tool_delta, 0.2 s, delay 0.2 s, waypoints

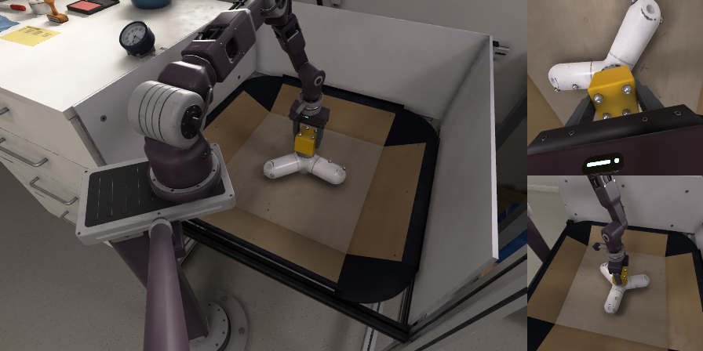R 147 654 745, 6 99 12, -89 0 46, 65. Camera 785, 0 74 67, 100 0 0

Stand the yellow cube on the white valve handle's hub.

R502500517500500500540
